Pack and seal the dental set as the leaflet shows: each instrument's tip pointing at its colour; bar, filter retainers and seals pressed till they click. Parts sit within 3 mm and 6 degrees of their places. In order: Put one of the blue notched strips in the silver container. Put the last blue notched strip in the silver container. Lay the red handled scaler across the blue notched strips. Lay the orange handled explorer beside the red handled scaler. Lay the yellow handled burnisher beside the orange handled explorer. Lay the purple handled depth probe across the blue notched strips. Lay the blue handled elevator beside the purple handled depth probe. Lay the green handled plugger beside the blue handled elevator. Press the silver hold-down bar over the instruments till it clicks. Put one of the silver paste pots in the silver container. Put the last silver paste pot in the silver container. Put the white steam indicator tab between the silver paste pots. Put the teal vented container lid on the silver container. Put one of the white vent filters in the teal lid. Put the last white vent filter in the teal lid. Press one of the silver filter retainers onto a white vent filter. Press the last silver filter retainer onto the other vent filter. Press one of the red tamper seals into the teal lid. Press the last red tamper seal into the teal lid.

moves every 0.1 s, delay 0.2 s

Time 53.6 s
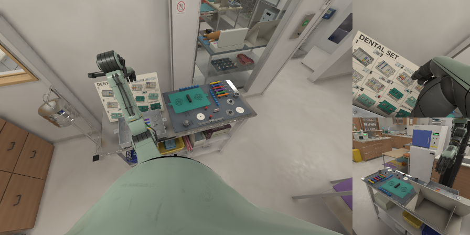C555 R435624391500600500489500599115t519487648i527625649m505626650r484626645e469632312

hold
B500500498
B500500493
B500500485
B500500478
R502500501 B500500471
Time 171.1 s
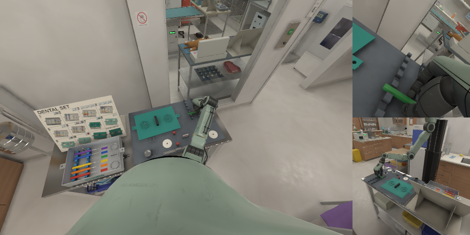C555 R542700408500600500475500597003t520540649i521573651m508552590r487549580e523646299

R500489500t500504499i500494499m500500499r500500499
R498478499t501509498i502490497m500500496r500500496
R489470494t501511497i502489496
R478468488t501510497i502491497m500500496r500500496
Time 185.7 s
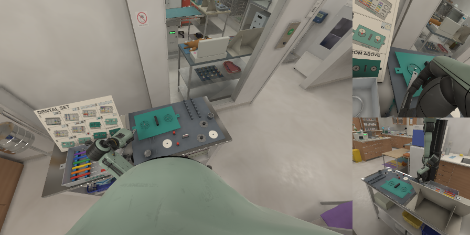C555 R424682334492599507535497594019t520529648i521582650m508554576r486552567e488662257

R450500480499482501500
R450500479500483501500
R449499480500484502500
R449500480499484501500
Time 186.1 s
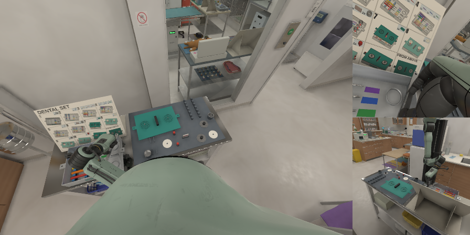C555 R401682325491600503509497600019t520529648i520582650m508554576r486552567e480660258

R450500480499485501500
R450500479500486501500
R452500480500488501500
R456501482499491502500
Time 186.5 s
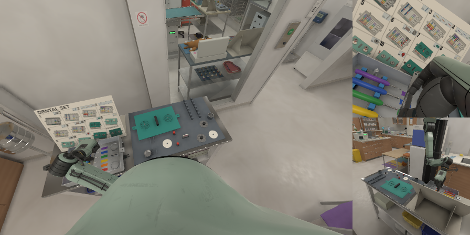C555 R379683316490600501486498599019t520529648i520582650m508554576r486552567e470657259

R465504486499494502500
R477508491500497501500
R488508496
hold
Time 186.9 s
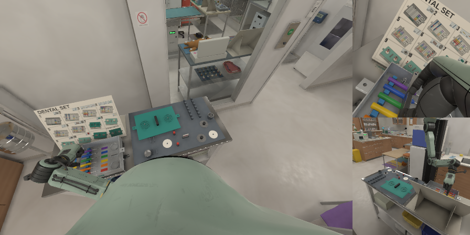C555 R361684309490600499474498597019t520529648i520582650m508554576r486552567e459653259

R500500500
hold
hold
R499501499502499497500
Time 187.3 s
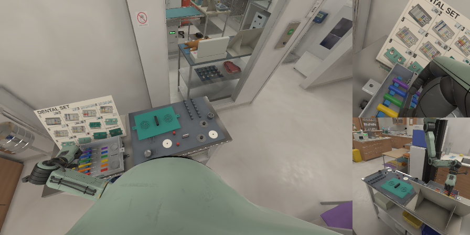C555 R359686308490599500474498596019t520529648i520582650m508554576r486552567e458652259

R498503499503498495500
R498507499502499496500
R500511500
R501508500
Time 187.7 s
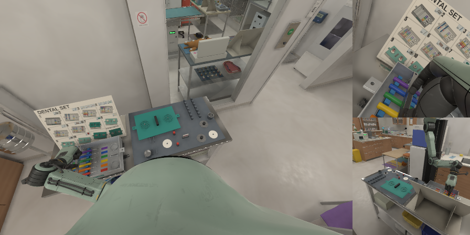C555 R359687308494600502472496596019t520529648i520582650m508554576r486552567e456652258

hold
hold
hold
R499502499
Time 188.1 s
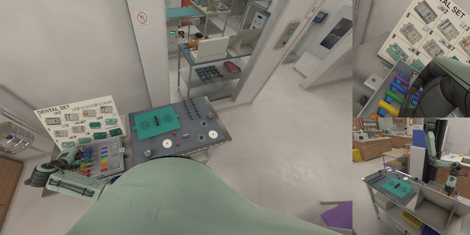C555 R359690308495600502472496596019t520529648i520582650m508554576r486552567e456652258

R499504500
R500505500
R500505500
R500505500
R501505500
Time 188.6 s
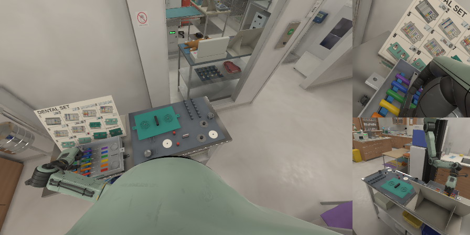C555 R359691308495600502472496596019t520529648i520582650m508554576r486552567e456652258

R501506500
R500506500
R500506500
hold
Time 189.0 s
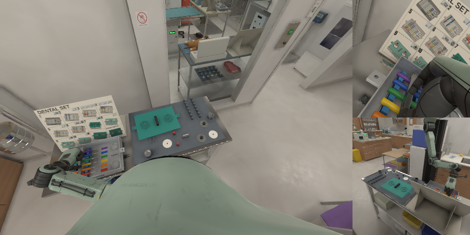C555 R359693308495600502472496596019t520530648i520582650m508554576r486552567e457652258

hold
hold
R501502499
R501499499
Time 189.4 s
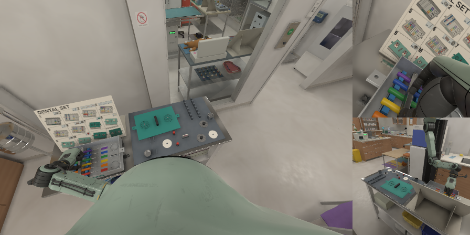C555 R358694308494600502472497596019t520530648i520583650m508554576r486552567e456652258

R500498499
hold
Rt502523494i504476493
hold
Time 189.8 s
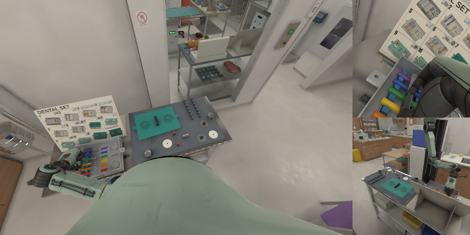C555 R359693308495600502472497596019t520530648i520583650m508554576r486552567e457652258

Rt501517496i503482495
R500500500t500506499i500494499
Rt500499500i499500500
R500501499i500501500
R500501500t500499500
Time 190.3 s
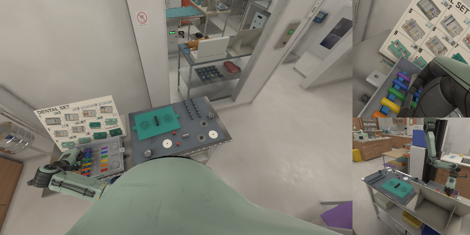C555 R359693308495600502472497596019t520530648i520583650m508554576r486552567e457652258

R500499500t500499500i500500499
R500496500t501497500i500502500
R500487500t501493500i500506500m500499504r500498503
R504479501t500490500i500509500m500498508r501497507
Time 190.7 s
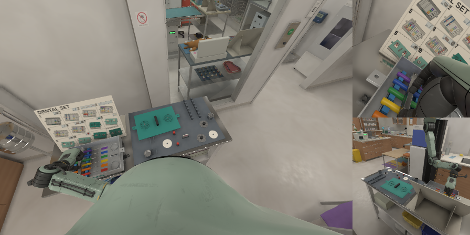C555 R359693308495600502472496596023t519528648i520586650m508554576r486552567e457652258

R519481508500500499500t500493500i500506500m500498509r501497508
R536488516m499500507r501498508
R547495520t500499500m499501506
R550498521r500500504
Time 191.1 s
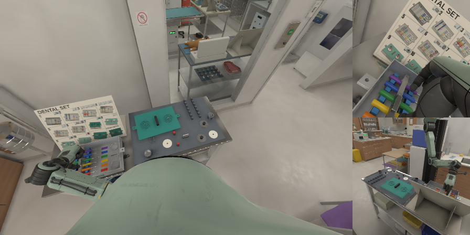C555 R365686310495600502472496596034t520519648i520594650m508552584r487549575e458652259

R550500521m500500503
R549500521
R549501521500500499500
R549501521
